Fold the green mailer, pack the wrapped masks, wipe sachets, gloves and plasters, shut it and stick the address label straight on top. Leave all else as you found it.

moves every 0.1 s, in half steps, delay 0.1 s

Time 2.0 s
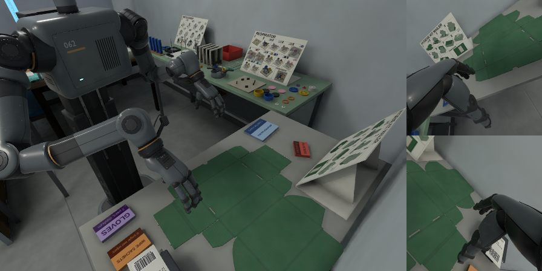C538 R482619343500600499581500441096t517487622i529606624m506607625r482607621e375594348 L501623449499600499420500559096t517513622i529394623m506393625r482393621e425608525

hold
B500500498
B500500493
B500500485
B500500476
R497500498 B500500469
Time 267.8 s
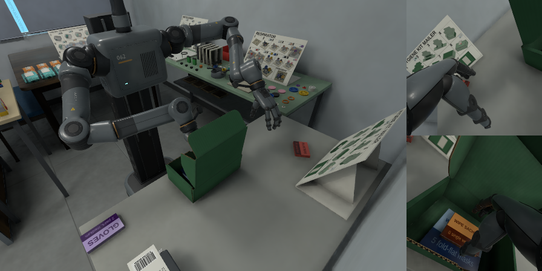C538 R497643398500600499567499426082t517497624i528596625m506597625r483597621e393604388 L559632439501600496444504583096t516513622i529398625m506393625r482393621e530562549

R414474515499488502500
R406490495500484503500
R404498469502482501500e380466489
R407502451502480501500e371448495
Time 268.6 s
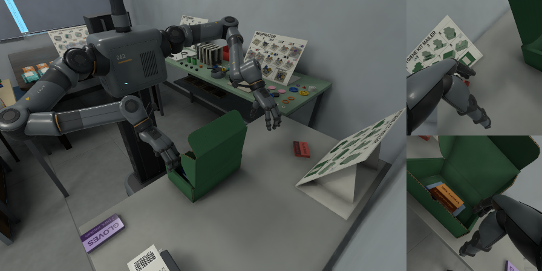C538 R460636389501600499582498442082t517497624i528596625m506597625r483597621e350588386 L559632439501600496444504583096t516513622i529398625m506393625r482393621e530562549

R428500422
R433502418500504500500
R435502415500510500500
R435504412500514500500
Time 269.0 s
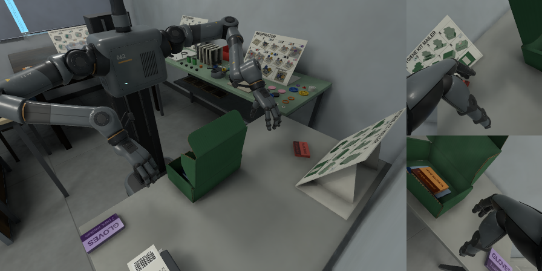C538 R444636373500600499583499444082t517497624i528596625m506597625r483597621e335571392 L559632439501600496444504583096t516513622i529398625m506393625r482393621e530562549

R432506413500516500500
R432504415500516500500
R434504417500514500500
R437502416500514500500
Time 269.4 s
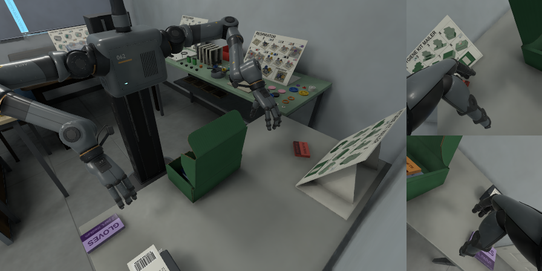C538 R430637354500600499576499435082t517497624i528596625m506597625r483597621e330559397 L559632439501600496444504583096t516513622i529398625m506393625r482393621e530562549

R437502416499514502500
R450500435499512502500
R476500468
hold
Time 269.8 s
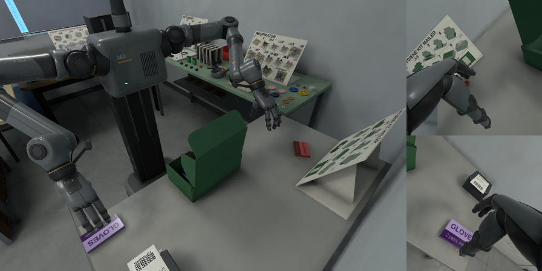C538 R417637338500600499570500428082t517497624i528596625m506597625r483597621e329555398 L559632439501600496444504583096t516513622i529398625m506393625r482393621e530562549

hold
hold
hold
hold
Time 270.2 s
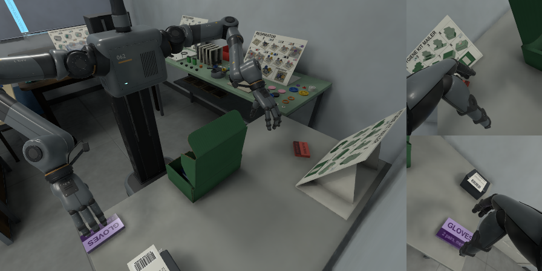C538 R417637337499600499569500428082t517497624i528596625m506597625r483597621e329555398 L559632439501600496444504583096t516513622i529398625m506393625r482393621e530562549

R500502500
hold
hold
hold
R500514500t500499500i500501500r500497500
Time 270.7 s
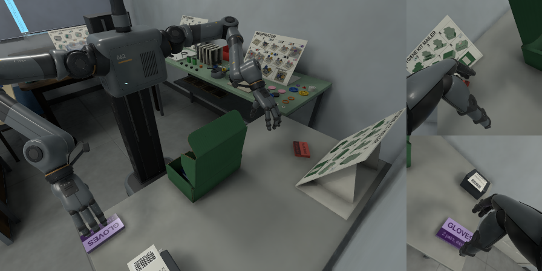C538 R417637337499600499569500428082t517497624i528596625m506597625r483597621e329555398 L559632439501600496444504583096t516513622i529398625m506393625r482393621e530562549

R500524500t500507501i500497500m500498500
R500520500t500501500i500499500r500498500
Rt500504501i500498501
Rt500514501i500493501m500495500
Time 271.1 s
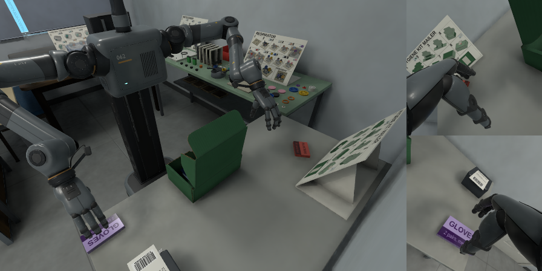C538 R417641337499600499569500428078t517500625i528594625m506595625r483594621e329558398 L559632439501600496444504583096t516513622i529398625m506393625r482393621e530562549

Rt500498500i500501500m500500499
Rt500505500i500498500m500498500
Rt500492498i500504499m500502500
Rt500499499i500501499m500499500 L487500501500508500500t500495502i500504500m500506500r501506500
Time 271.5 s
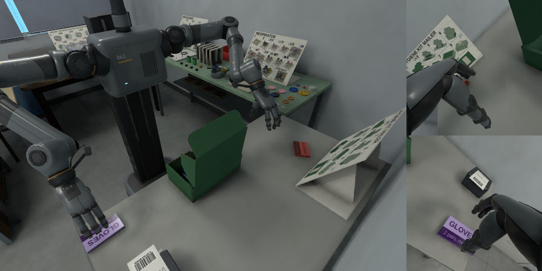C538 R417641337499600499569499428071t517505625i528592626m506593624r483594621e329558398 L559632439501600496444504583096t516513622i529398625m506393625r482393621e530562549

Rt500508500i500495500m500496500 L464502499498522499500t500489502i499509500m500511500r501512500
Rt500499500i500501500m500501500 L446502501496532499500i499510500m500512500
Rt500495499 L440500502494536498500t500490500m500512500r501510499
Ri500503499 L440500504494536498500t500489500i499506499m500512500r501511500
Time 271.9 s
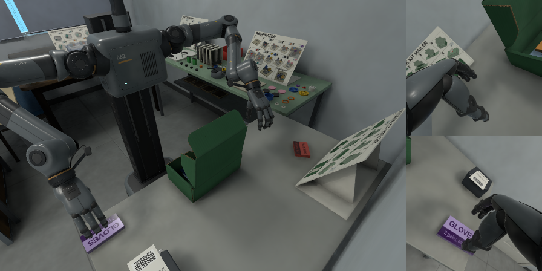C538 R417641337499600499569500428070t517505625i528592625m506592625r483594621e329558398 L551632439501600494460506591079t516502624i528409626m506405625r483404621e529561551

L442502506494536498500t500489500i499509499m500512500r501511500
L441502507496536499500t500489500i499509500m500505500r501506500
L441502507496536499500t500496500i500504500m500505500r500505500
L440502504493536500500t500497500i500502500r500504500
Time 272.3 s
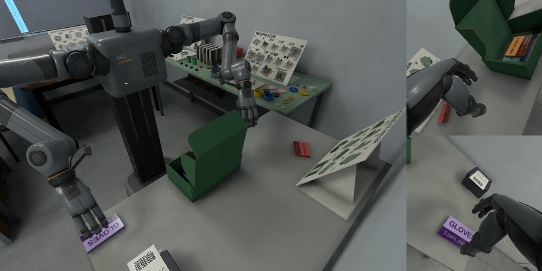C538 R417641337499600499569500428077t517500623i528593625m506594625r483594621e329558398 L538632441500599489486511598055t517489624i527418625m506416625r484416621e527558554

L440502499493536500500i500502500m500501500
L438504488494534501500t501491499i500506499m500502499
L438504470493534503500t500500499i500501500m500501500
L437506460490536503500t500501500i500498500
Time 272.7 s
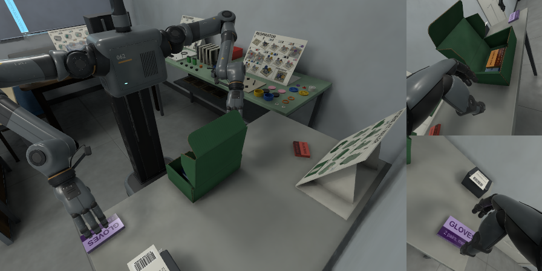C538 R417641337500600499569499428077t517500623i528593625m506594625r483594621e329558398 L524633439497599485512516598047t517484623i526423624m506419624r484419621e527557555

L437508458489536505500
L436508459489534505500
L437506460490534503500e518524457
L439508454490532503500e519530445
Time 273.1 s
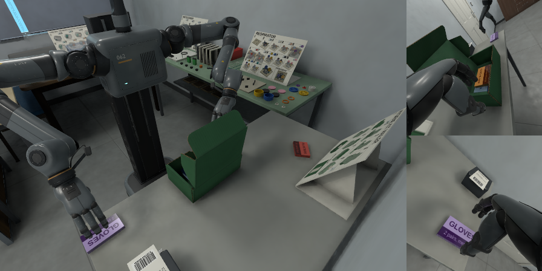C538 R417641337499600499569500428078t517500623i528593625m506594625r483594621e329558398 L510634430489597479537524590051t517487624i527420625m506420625r484419621e531562547

L438506442490528503500e518540437
L436504431493524503500e516544426
L434502424495520504500e512542418
L435506422495516504500e506540416
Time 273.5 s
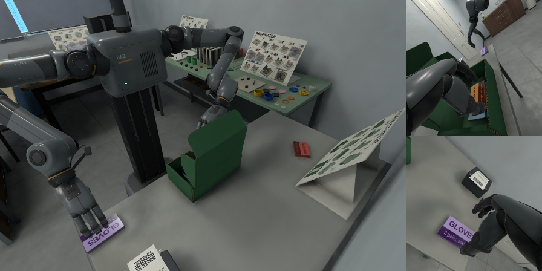C538 R417641337499600499569500428078t517500623i528593625m506594625r483594621e329558398 L496636417482596476553530579051t517487624i527420625m506420625r484419621e535570533

L437510423492514504500e498540416
L449530434495512504500
L466562451
L484576471
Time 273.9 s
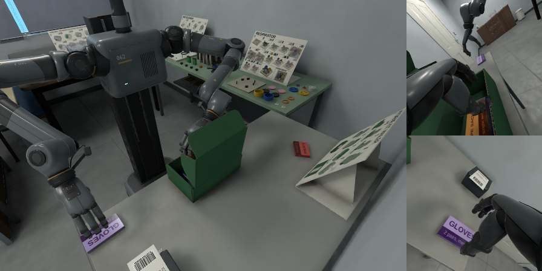C538 R416641337499600499569499428078t517500623i528593625m506594625r483594621e329558398 L484639403477594475560533573051t517487624i527419625m506420625r484419621e535579515

L497568490
L503544502
L502520504
hold
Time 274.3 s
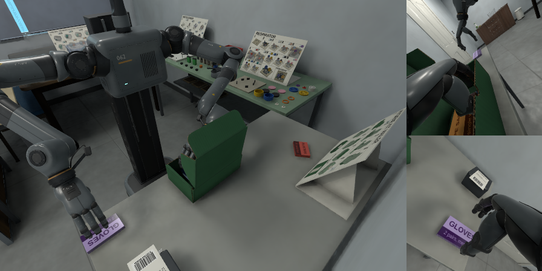C538 R417641337499600499569500428078t517500623i528593625m506594625r483594621e329558398 L482652400477594475560534572051t517487624i527419625m506420625r484419621e532588509

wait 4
L500498500
hold
hold
hold
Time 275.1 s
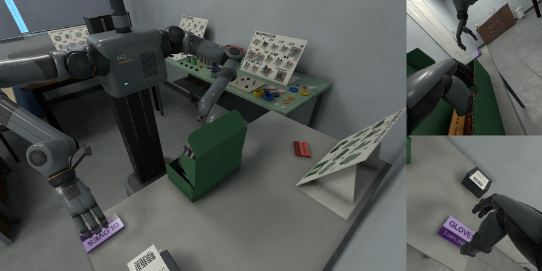C538 R417641337499600499569500428078t517500623i528593625m506594625r483594621e329558398 L482653400477594475560534572051t517487624i527419625m506420625r484419621e532588509

L502504501
L502510501
L500514500
L500514500
L504514498
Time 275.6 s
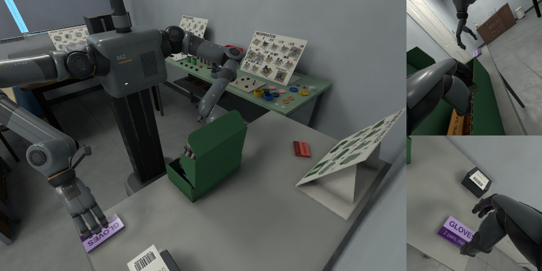C538 R417641337500600499569499428078t517500623i528593625m506594625r483594621e329558398 L483654400477594475560534573051t517487624i527419625m506420625r484419621e532589509

R501502498 L505514493
L508512489
L511514488t497501500
L510514490t496502500
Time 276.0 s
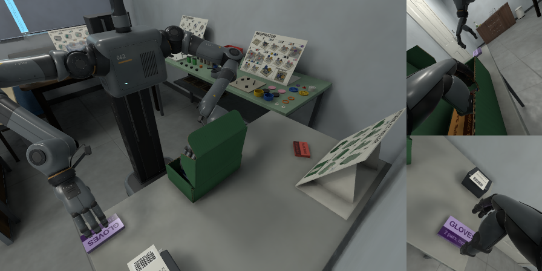C538 R416641337500600499569499428078t517500623i528593625m506594625r483594621e329558398 L483654399478594475560533573050t519486623i527419625m506420625r484419621e532589508

L509512491
L507512493t495504500
Lt494505501
Lt494506501
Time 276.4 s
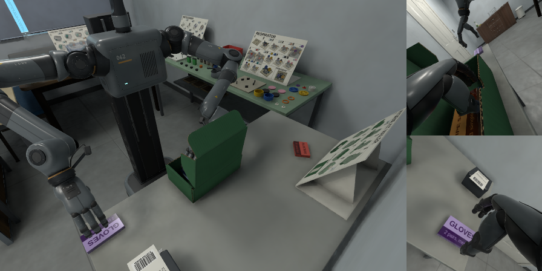C538 R416641337500600499569499428078t517500623i528593625m506594625r483594621e329558398 L485654397477594476560533573048t519484623i527419625m506420625r484419621e531590507

Lt494507500
Lt495508500
Lt495509500
Lt496509500
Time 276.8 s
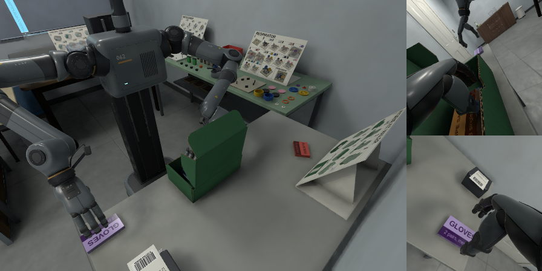C538 R416641337500600499569499428078t517500623i528593625m506594625r483594621e329558398 L485654397477594475560533573048t517484624i527419625m506420625r484419621e531590507

Lt496509500
Lt497510500
hold
Lt498510500
Lt498510500
L497506505501502498500t499516499i500496500m500495500r500496500
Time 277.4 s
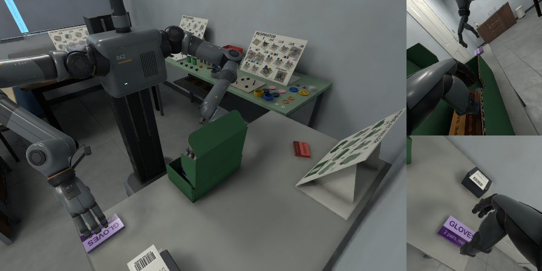C538 R416641337500600499569499428078t517500623i528593625m506594625r483594621e329558398 L485654397478594475560533573049t515485624i527419625m506420625r484419621e531590507

L489494512506504495500t499523498i501490500m500490500r499490500e507474497
L483482517509504491500t500530496i501485500m500485500r499485500
L483474517510506490500t502528494i502483500m500483500r499484500
L486476512514506488500t502510499i501485499m500483500r499486500
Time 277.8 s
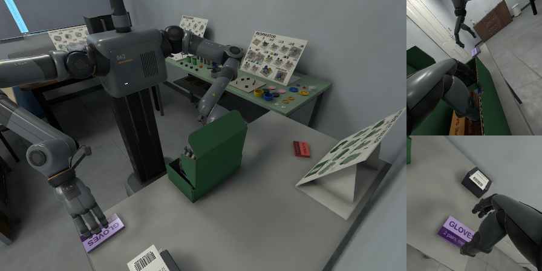C538 R417641337499600499569500428078t517500623i528593625m506594625r483594621e329558398 L483652399481596479563528573080t514507622i528409625m506410625r483409621e532585507

L497488505516508484500t502499501
L503496500516508484500t501493503i500496499r499494500
L504498498517508483500
L504498498517508483500
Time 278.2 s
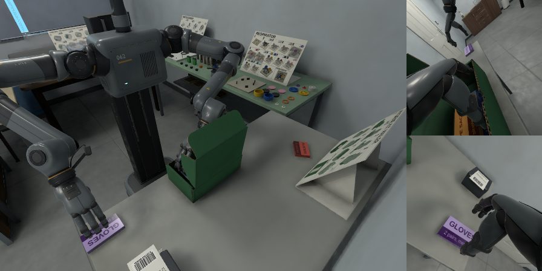C538 R417641337499600499569499428078t517500623i528593625m506594625r483594621e329558398 L482649401489599489568515572096t516516621i529395624m506394625r482396621e532580502

L502498497517508483500
L502498497517506483500
L503498495517506483500
L503506495515506486500
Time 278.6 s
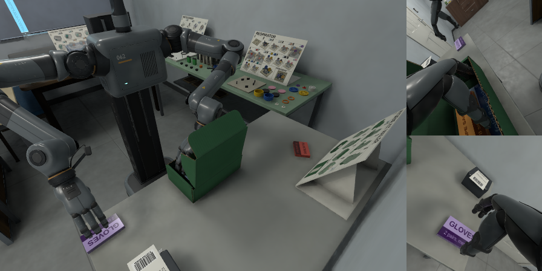C538 R417641337499600499569499428078t517500623i528593625m506594625r483594621e329558398 L483649401502600502573497568096t517513622i529394623m506393625r482393621e531576494

L501520498507504493500
L500528500e496506492
L500530500
L500526500
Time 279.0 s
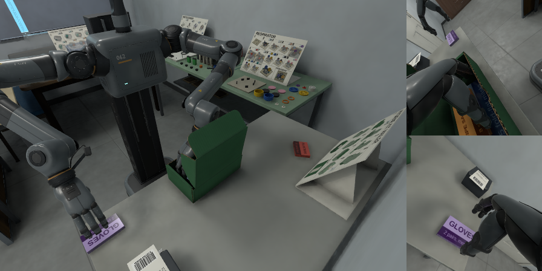C538 R416641337499600499569500428078t517500623i528593625m506594625r483594621e329558398 L484653400510599510574486565096t517513622i529394623m506393625r482393621e529575490

L499522502
L500514500
hold
L502502501
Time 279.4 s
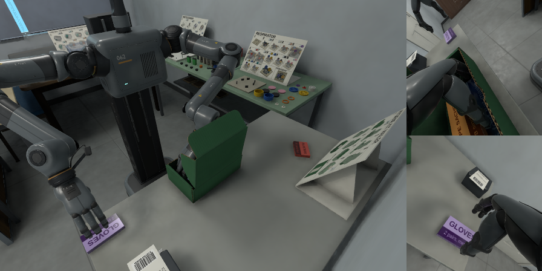C538 R417641337499600499569500428078t517500623i528593625m506594625r483594621e329558398 L484657400510599510574486565096t517513622i529394623m506393625r482393621e528578489

hold
hold
L502500504
L507500507
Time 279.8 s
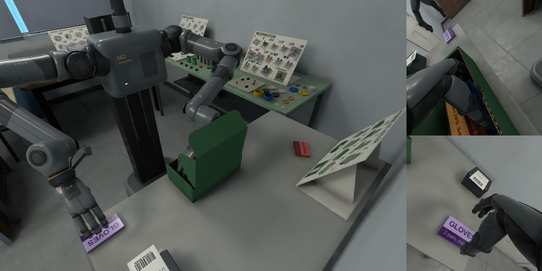C538 R417641337499600499569500428078t517500623i528593625m506594625r483594621e329558398 L484658400510599510574486565096t517513622i529394623m506393625r482393621e528578489

L511500505
L512498504
L513498502
L514500500
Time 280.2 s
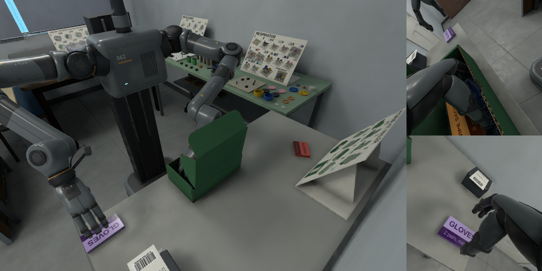C538 R417641337499600499569499428078t517500623i528593625m506594625r483594621e329558398 L486657401510599510574486565096t517513622i529393623m506393625r482393621e529578490

L514502500
L513500502
L513500502
L514500500
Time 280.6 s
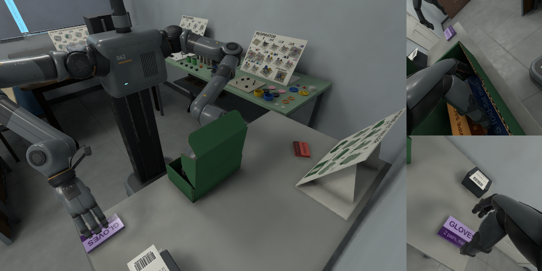C538 R417641337500600499569500428078t517500623i528593625m506594625r483594621e329558398 L489657402510599510574486565096t517513622i529393623m506393625r482393621e529578491

L514500500
L512500501
L507498500
hold
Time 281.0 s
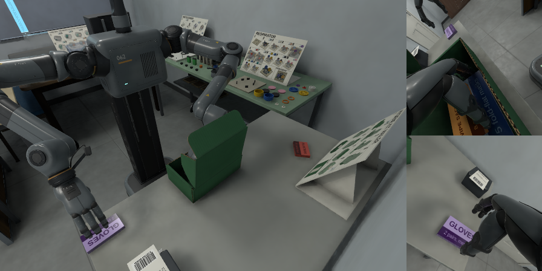C538 R417641337499600499569500428078t517500623i528593625m506594625r483594621e329558398 L492658402510599510574486565096t517513622i529393623m506393625r482393621e529578492

hold
hold
R501528498 L497492498500498500500
R504556498500502500500e506540487 L491480496500494500500
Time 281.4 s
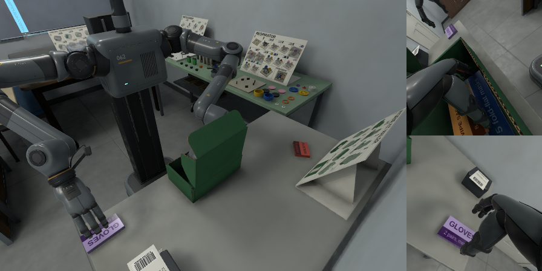C538 R417641337500600499569499428078t517500623i528593625m506594625r483594621e329558398 L492657402510599510574486565096t517513622i529393623m506393625r482393621e530578492

R503564500e508548489 L487452498499494502500
R503554500 L487428505495496504500e514462522
R500546503 L492414514493496507500e517456534
R502532501 L499414522491494509500
